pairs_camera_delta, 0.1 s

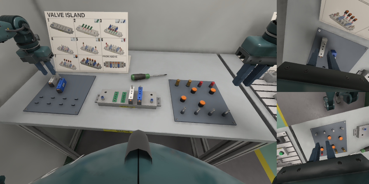R 306 -32 346, 0 67 74, -100 -5 4, 20. L -436 -98 575, 1 67 74, 100 -5 4, 29. Base. Head 0 48. Camera 428, 0 -67 -74

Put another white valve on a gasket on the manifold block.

L: position x=-1 y=+11 z=+13 rotation rx=+0.0 ry=-0.4 rz=+0.3 | base forward=+0 left=+0 turn_left=+0.0
